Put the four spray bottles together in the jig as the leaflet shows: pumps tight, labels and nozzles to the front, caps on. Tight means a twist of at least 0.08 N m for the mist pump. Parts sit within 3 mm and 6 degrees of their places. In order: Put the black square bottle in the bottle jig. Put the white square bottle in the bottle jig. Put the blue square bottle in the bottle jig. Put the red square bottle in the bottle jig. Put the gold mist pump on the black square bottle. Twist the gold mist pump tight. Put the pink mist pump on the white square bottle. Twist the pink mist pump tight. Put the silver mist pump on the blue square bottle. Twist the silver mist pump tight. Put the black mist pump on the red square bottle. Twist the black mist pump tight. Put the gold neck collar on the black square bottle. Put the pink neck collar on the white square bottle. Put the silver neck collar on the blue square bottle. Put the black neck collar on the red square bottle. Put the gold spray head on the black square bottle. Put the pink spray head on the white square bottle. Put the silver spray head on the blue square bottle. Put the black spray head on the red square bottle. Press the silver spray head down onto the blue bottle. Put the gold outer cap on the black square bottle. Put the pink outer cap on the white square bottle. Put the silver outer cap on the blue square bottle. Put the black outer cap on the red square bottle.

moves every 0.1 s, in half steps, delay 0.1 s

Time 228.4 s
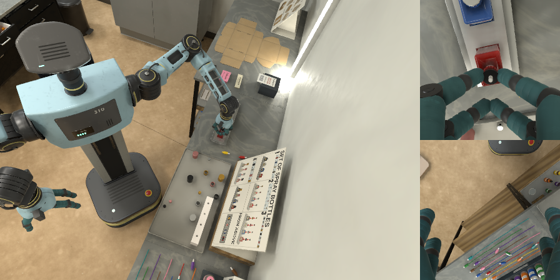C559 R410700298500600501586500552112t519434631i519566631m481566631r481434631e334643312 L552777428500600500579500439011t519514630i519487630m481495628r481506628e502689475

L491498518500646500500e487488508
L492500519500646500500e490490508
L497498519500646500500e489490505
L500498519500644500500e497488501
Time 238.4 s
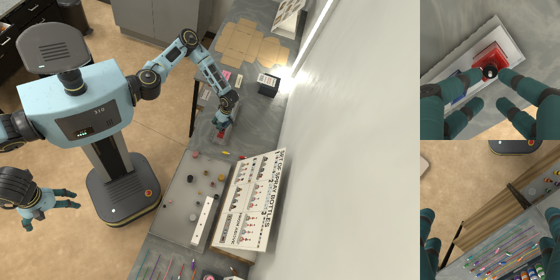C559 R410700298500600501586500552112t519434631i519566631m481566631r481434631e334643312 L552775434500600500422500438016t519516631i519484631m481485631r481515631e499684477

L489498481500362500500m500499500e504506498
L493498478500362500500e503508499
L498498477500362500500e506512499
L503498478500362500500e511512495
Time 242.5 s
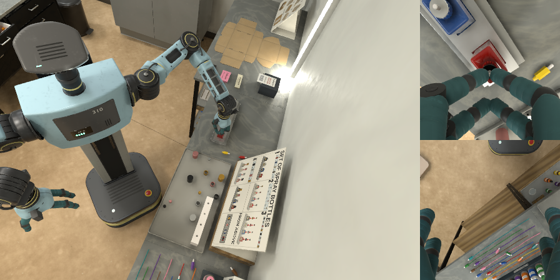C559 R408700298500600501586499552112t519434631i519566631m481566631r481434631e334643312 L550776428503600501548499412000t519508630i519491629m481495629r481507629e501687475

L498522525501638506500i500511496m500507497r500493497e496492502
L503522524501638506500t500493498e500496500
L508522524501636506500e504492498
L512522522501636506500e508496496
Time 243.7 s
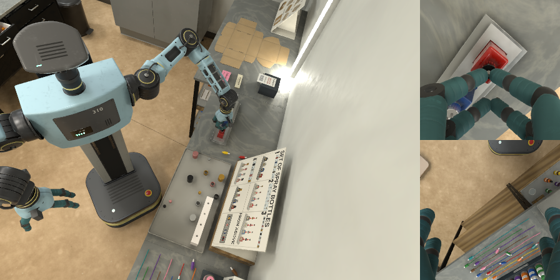C559 R409700298500600501586499552112t519434631i519566631m481566631r481434631e334643312 L552776435502600499406501466000t519507629i519490629m481495629r481507629e500683476

hold
L506522502503528502500i500512496
L511522502503552502500
L511522502503548502500t500494498i500511496m500506497r500493497
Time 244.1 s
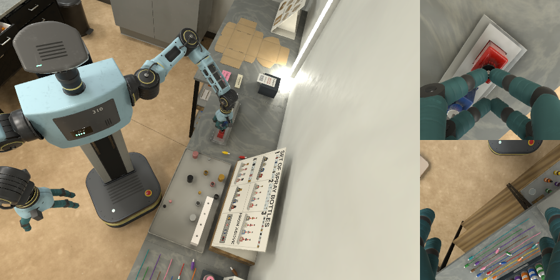C559 R408700298500600501586499552112t519434631i519566631m481566631r481434631e334643312 L553776435502600499404501474000t519507629i519490629m481495629r481507629e500683476

L507522500503530502500r500494497
Lt500495498
Li500511497
hold
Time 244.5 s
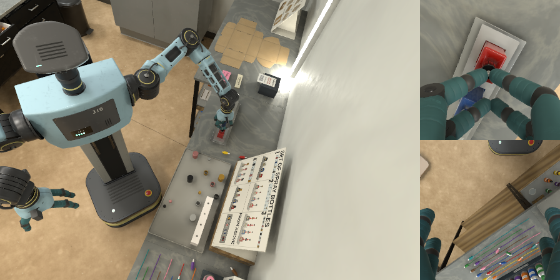C559 R408700298500600501586499552112t519434631i519566631m481566631r481434631e334643312 L553776435502600498400501491000t519507629i519490629m481495629r481507629e501683476

Lt500493498i500513496m500508496r500492496
L504520498503514502500t500492497i500514495m500509495r500490495e512510493
L508520498503540502500e512512493
L510520499503550502500e515506491
L508520498503538502500r500491496e515506491
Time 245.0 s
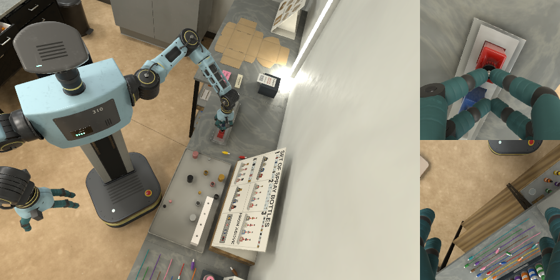C559 R409700298500600501586499552112t519434631i519566631m481566631r481434631e334643312 L554776436501600498400501499000t518507629i519490629m481495629r481507629e501683476

Le512502493
hold
hold
hold
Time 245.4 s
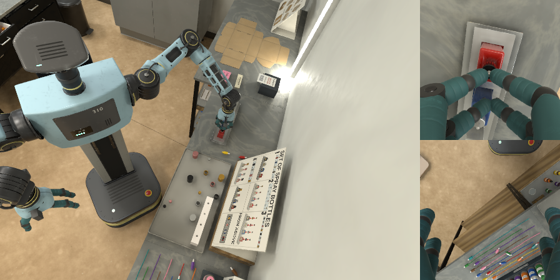C559 R409700298500600501586499552112t519434631i519566631m481566631r481434631e334643312 L555776436501600498401501515000t518507629i519491629m481495629r481507629e501684475

L504520498504528501500
L509520497504552501500
L508520496504548501500
hold
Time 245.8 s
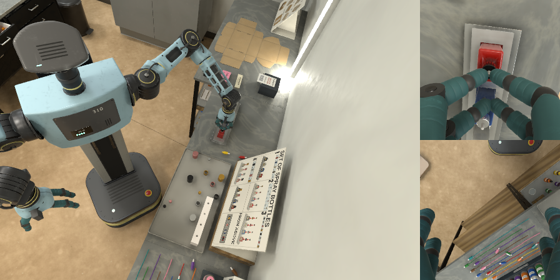C559 R409700298500600501586499552112t519434631i519566631m481566631r481434631e334643312 L555776435501600499404501527000t518507629i519491629m481495629r481507629e502683475

hold
hold
L501520498502502501500
hold
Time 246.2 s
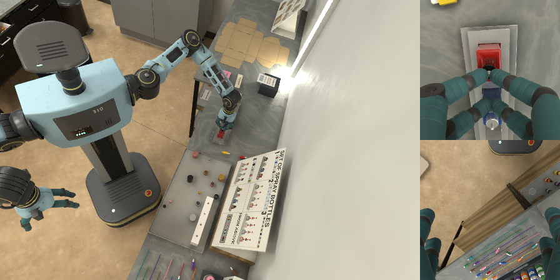C559 R409700299500600500586499552112t519434631i519566631m481566631r481434631e334643312 L556776435501600499407501538000t518507629i519491629m481495629r481507629e503683474

hold
hold
L501510498t500494498i500512496m500507497r500492497
L501500498t500500499i500504499m500500499r500499500
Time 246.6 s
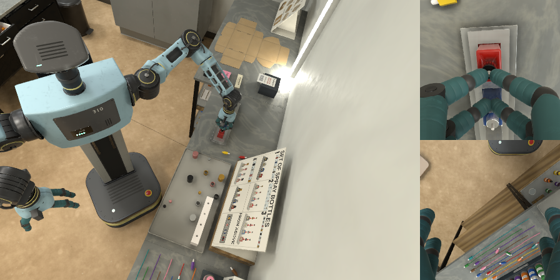C559 R409700298500600501586499552112t519434631i519566631m481566631r481434631e334643312 L556776435500600498408501538000t518507629i519491629m481495629r481507629e502683474

Lt500507501i500496501m500491502r500507502
L498500499503496499500t500509502i500492502m500489503r500510502
L493498500503472499500t500509502i500490502m500491502e495504504
L486496503503442499500t500509502i500494501r500505501
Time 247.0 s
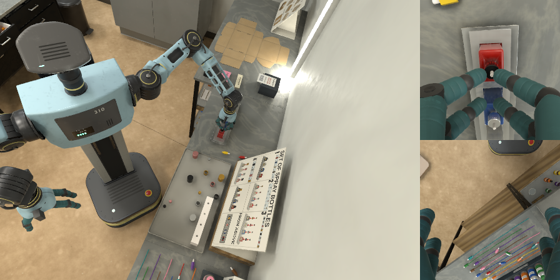C559 R410700298500600501586500552112t519434631i519566631m481566631r481434631e334643312 L556776435500600499407500537009t518512630i519487630m481487631r481513631e502683474

L482496502500406500500t500505501
L477494502500378500500t501500500e485498509
L476496496500362500500t500498500e485500509
L475498491500354500500i500501500e488506507
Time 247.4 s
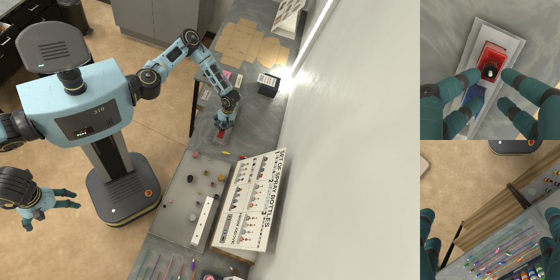C559 R410700298500600501586500552112t519434631i519566631m481566631r481434631e334643312 L554775435500600500402500483019t519518631i519483631m481484631r481516631e501683476

L477498487500352500500e492504504
L482500483498352499500e496506502
L486500481498352499500e499504502
L490500479500352500500e503510499
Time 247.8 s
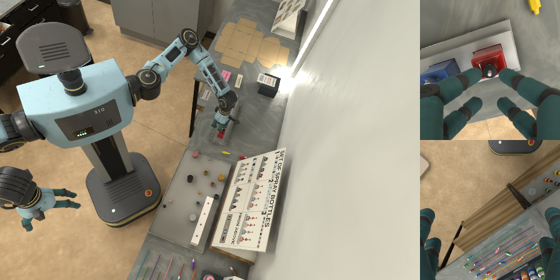C559 R410700298500600501586500552112t519434631i519566631m481566631r481434631e334643312 L550775433500600500449500414017t518517631i519484631m481484631r481516631e499684477

L495498478500352500500e507512497
L499500476500352500500
L505498477498352499500
L509500479498352499500e514510493
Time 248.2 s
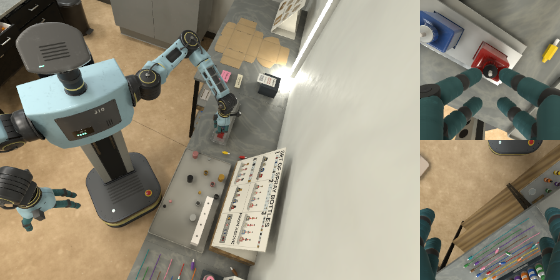C559 R410700298500600501586500552112t519434631i519566631m481566631r481434631e334643312 L550775429500600500532500405017t518517631i519484631m481484631r481516631e500685476

L514498483498352499500e516512494
L516498487500356500500e514516490
L517498492500372500500e513512492
L515500495500394500500e513510492
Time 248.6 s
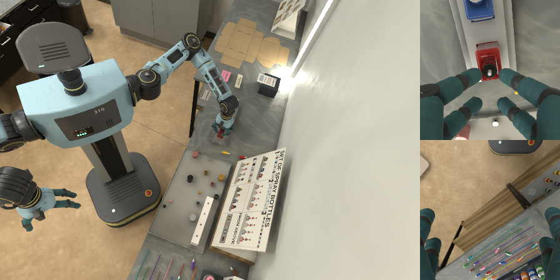C559 R410700298500600501586500552112t519434631i519566631m481566631r481434631e334643312 L553775426500600500592500461017t518517631i519484631m481484631r481516631e502687475

L508500498500432500500
hold
L500498500500488500500
hold
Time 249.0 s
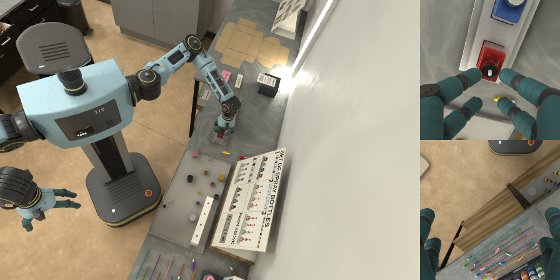C559 R410700298500600501586500552112t519434631i519566631m481566631r481434631e334643312 L554775426500600500600500498017t518517631i519484631m481484631r481516631e504688474

hold
hold
L497502501t500494500i500504500m500505500r500495500
hold
L496502502t500494500i500505500m500505500r500495500
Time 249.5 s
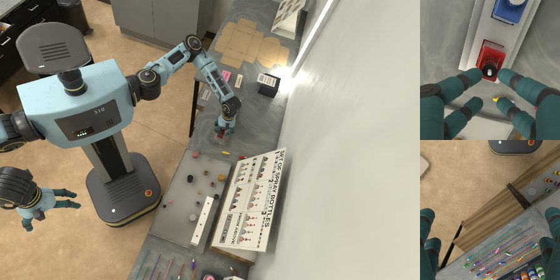C559 R410700298500600501586500552112t519434631i519566631m481566631r481434631e334643312 L554776426500600500600500499012t518514631i519485631m481486631r481514631e504688474

L497500501498500499500t500498499i500501499m500502499r500498499
L497500501t500495498i500506498m500507498r500493498
L497502501t500493497i500510496m500511496r500489496
L497510501t500491496i500513495m500513494r500486494
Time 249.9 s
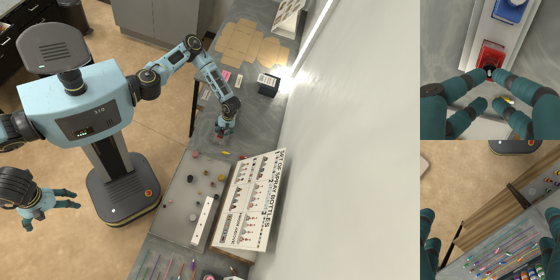C559 R410700298500600501586500552112t519434631i519566631m481566631r481434631e334643312 L554776426500600500600500499002t518509630i519490630m481491630r481508630e504688474

L496520502500504500500m500510495
L494522501500518500500t500494498i500510496m500508496r500492496
L492522502500538500500t500494498i500509497m500507497r500493497
L489522505499562502500t500493498i500510496m500508496r500491496e497502501
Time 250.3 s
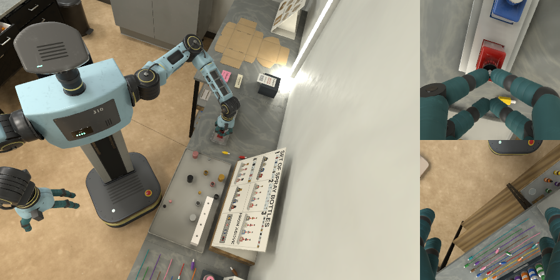C559 R409700298500600501586499552112t519434631i519566631m481566631r481434631e334643312 L554776426501600500600499493000t518508629i519491629m481494629r481506629e504688473

L487520506498578503500i500511496m500509496e495502504
L487520508498578503500e496500502
L490520508498566503500e496498502
L494520506498544503500
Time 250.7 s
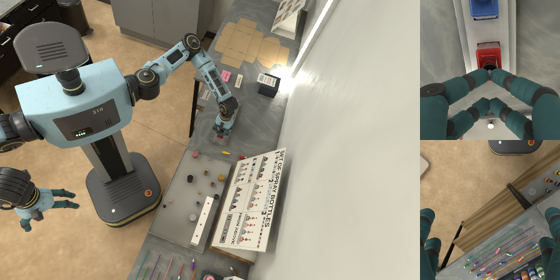C559 R409700298500600501586499552112t519434631i519566631m481566631r481434631e334643312 L552776426502600501589499454000t519508629i519491629m481494629r481506629e504687474

L497520505
hold
hold
hold
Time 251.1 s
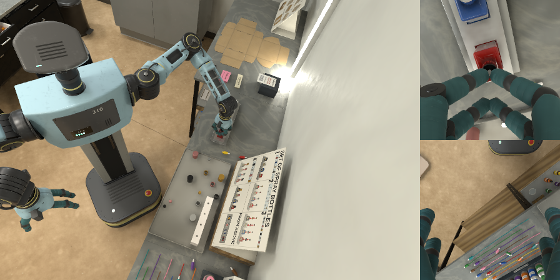C559 R409700298500600501586499552112t519434631i519566631m481566631r481434631e334643312 L551776426502600501581499442000t519508629i519491629m481494629r481506629e503687474

L497520505498518503500
L496520507498538503500
L493520510498562503500e496500502
L492520512498576503500i500510496m500508496r500492496e496500502
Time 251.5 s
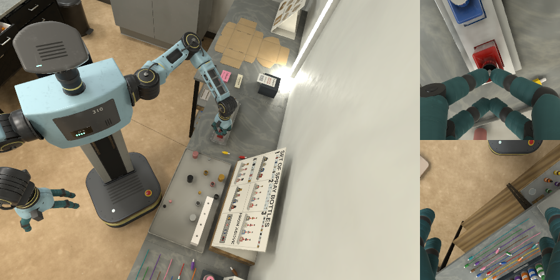C559 R409700298500600501586499552112t519434631i519566631m481566631r481434631e334643312 L551776427502600501573499432000t519508629i519491629m481494629r481506629e503686474

L494520513498576503500e497500501
L495520511499566504500e500498500
L498520511499542504500
hold
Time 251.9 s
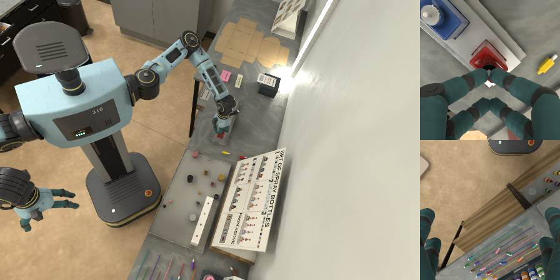C559 R409700298500600501586499552112t519434631i519566631m481566631r481434631e334643312 L550776428502600501540500409000t519507629i519490629m481494629r481506629e501686475

hold
L501520503
hold
hold
L501520506499520504500
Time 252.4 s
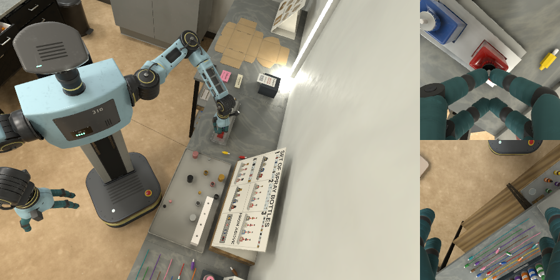C559 R409700298500600501586499552112t519434631i519566631m481566631r481434631e334643312 L549776429502600501535500406000t519507629i519490629m481494629r481506629e501685475

L499520509499540504500
L498520513499562504500
L499520516499576504500e500500500
L502520516499576504500
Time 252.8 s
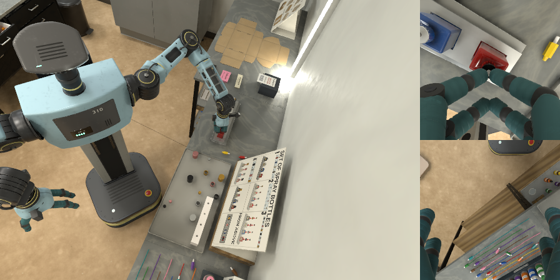C559 R409700298500600501586499552112t519434631i519566631m481566631r481434631e334643312 L549776430503600500512500401000t519507629i519490629m481494629r481506629e501684476

L503520514499564504500
L503520509499542504500
hold
hold
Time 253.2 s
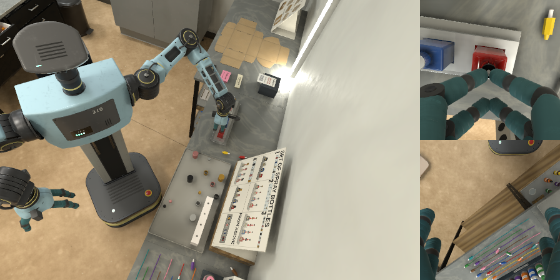C559 R408700298500600501586499552112t519434631i519566631m481566631r481434631e334643312 L549776431503600499479500402000t519507629i519490629m481494629r481506629e500684476

L502520504501504506500
hold
hold
hold
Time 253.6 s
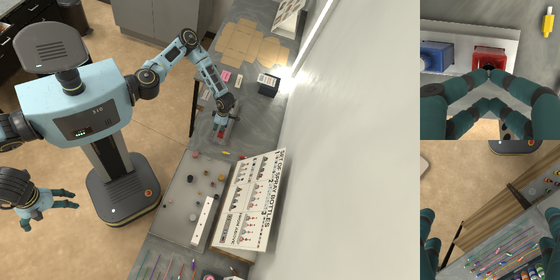C559 R408700298500600501586499552112t519434631i519566631m481566631r481434631e334643312 L549776431502600499476500403000t518507629i519490629m481494629r481506629e500684476

L504520505501518506500
L504520508502538504500
L507520512502560504500e508506496
L508520513502576504500
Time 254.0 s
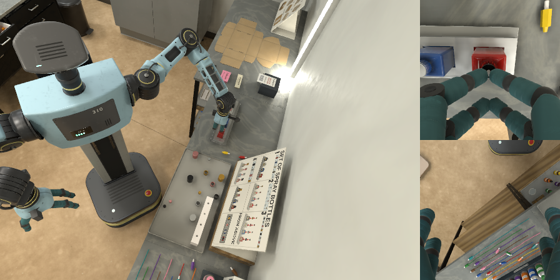C559 R408700298500600501586499552112t519434631i519566631m481566631r481434631e334643312 L549776432502600500464501407000t518507629i519490629m481494629r481506629e500683476

L508520513502576504500
L509520511502566504500
L507520507501542506500
hold
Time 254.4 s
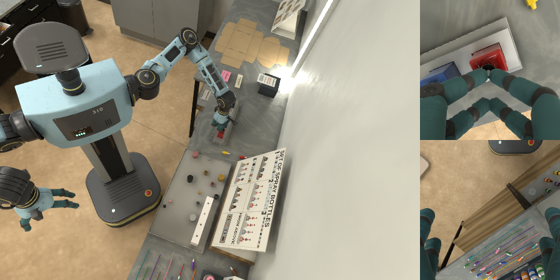C559 R409700298500600501586499552112t519434631i519566631m481566631r481434631e334643312 L550776434502600499430501428000t518507629i519490629m481494629r481506629e499683476

L503520502502508504500
hold
hold
hold
L506520502502518504500
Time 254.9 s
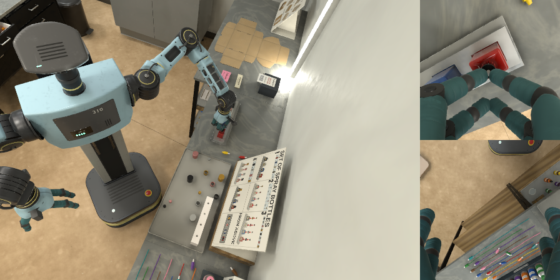C559 R408700298500600501586499552112t519434631i519566631m481566631r481434631e334643312 L550776434502600499426501432000t518507629i519490629m481494629r481506629e500683476

L507520504502538504500e511508495
L511520505502562504500e511508495
L513520506502576504500
L514520504503576502500
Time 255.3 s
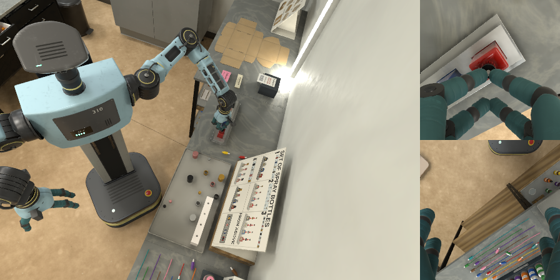C559 R409700298500600500586499552112t519434631i519566631m481566631r481434631e334643312 L551776435502600499416501446000t518507629i519490629m481494629r481506629e500683476

L513520502503566502500
L509520501503544502500
hold
L504520498
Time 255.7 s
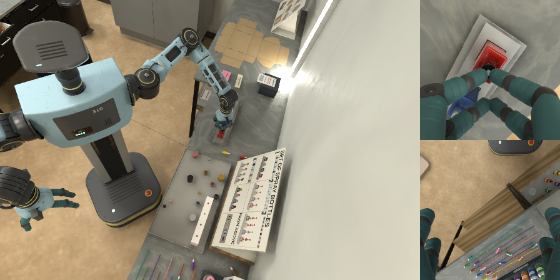C559 R409700298500600501586499552112t519434631i519566631m481566631r481434631e334643312 L553776436502600499402501481000t519507629i519490629m481494629r481506629e501682476

hold
hold
L507520497503528502500e512508493
L511520498503550502500e515508491
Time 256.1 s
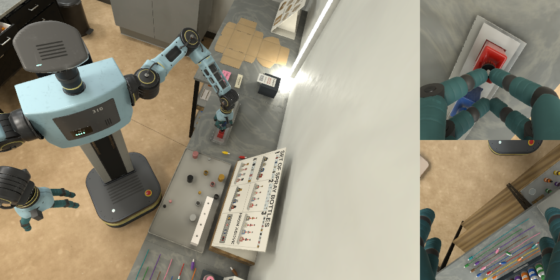C559 R409700299500600500586499552112t519434631i519566631m481566631r481434631e334643312 L553776436501600499401501485000t519507629i519490629m481494629r481506629e501682475

L511520498503548502500
L507520497502530501500
hold
hold
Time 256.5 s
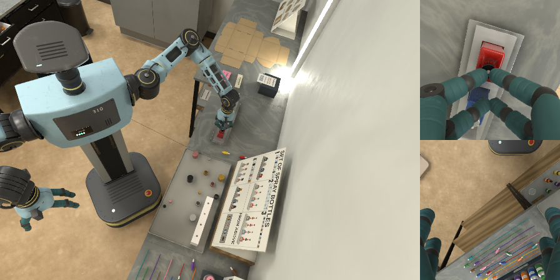C559 R409700299500600500586499552112t519434631i519566631m481566631r481434631e334643312 L554776436501600499400501508000t519506629i519490629m481494629r481506629e501683475

hold
hold
L502510497t499498500i500507498m500504498r500496498
L501502498t499513503i500492502m500488502r500512502
L501500498t500526503i500474502m500470502r500530502
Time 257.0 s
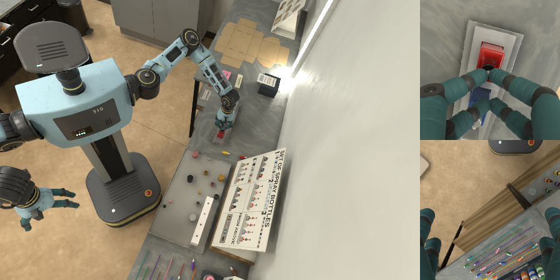C559 R409700299500600501586499552112t519434631i519566631m481566631r481434631e334643312 L554776436501600498400501509000t519507629i519490629m481493629r481506629e501683475

L500498500t500531503i500467502m500465502r500535502
L500486500t500526499r500527500
L496474499t500514499
L491468489
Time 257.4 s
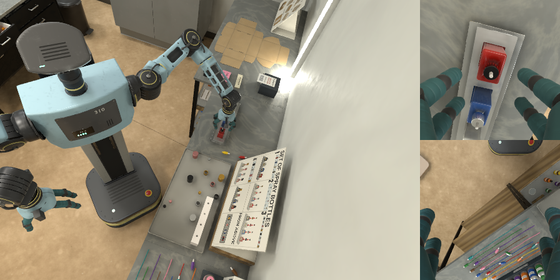C559 R410700298500600501586500552112t519434631i519566631m481566631r481434631e334643312 L555776435500600499400501510062t518539632i519461632m481461632r481539632e501683475

L485472471
L476486441e512504493
L466502410e533512479
L457518383e551518466
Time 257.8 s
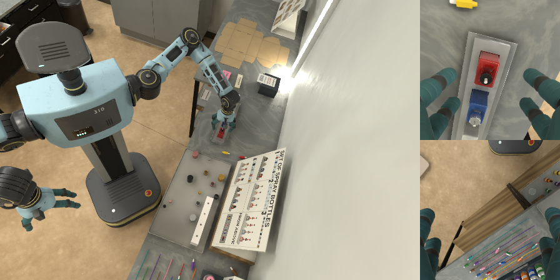C559 R410700298500600501586500552112t519434631i519566631m481566631r481434631e334643312 L552772429501600500400501510069t519543631i519457631m481458631r481543631e501682475

L450526369
L447534362
L445536361
L445540361
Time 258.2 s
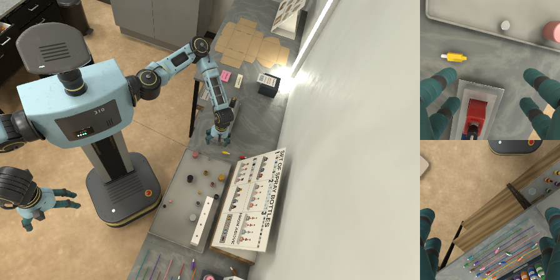C559 R410700298500600501586500552112t519434631i519566631m481566631r481434631e334643312 L545777407501600500400501510069t519543631i519457631m481457631r481543631e511685468

L447540367
L453540383
L460538404
L474534437
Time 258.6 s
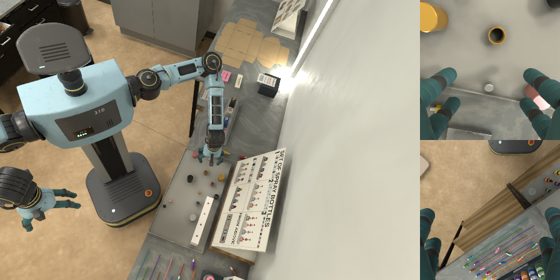C559 R410700298500600500586500552112t519434631i519566631m481566631r481434631e334643312 L537784385501600500400500510069t519543631i519457631m481457631r481543631e524689453

L485530468
L493520488
L497510498
hold
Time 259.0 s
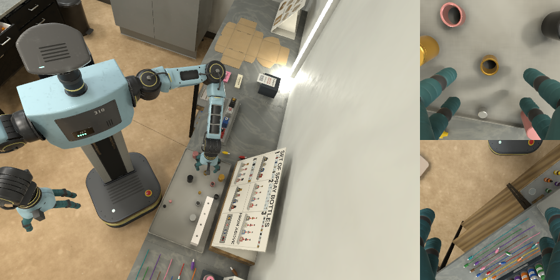C559 R410700298500600501586500552112t519434631i519566631m481566631r481434631e334643312 L534788379500600500400500510069t519543631i519457631m481457631r481543631e529692444

L499500502500500500500
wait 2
L500512500t500489500i500512500m500511500r500488500
L500526500
L500532500t500489500i500512500m500511500r500488500
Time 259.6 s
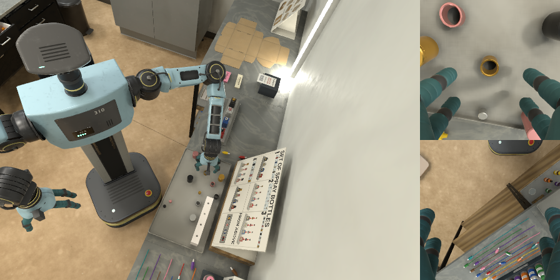C559 R410700298500600501586500552112t519434631i519566631m481566631r481434631e334643312 L535789379500600500400500510065t519540631i519459631m481459632r481541631e529693444

L500528500t500488500i500512500m500512500r500488500
L500516500t500488500i500512500m500512500r500488500e505502484
Lt500487500i500513500m500513500r500487500e504496491
Lt500496499i500504499m500504499r500496499
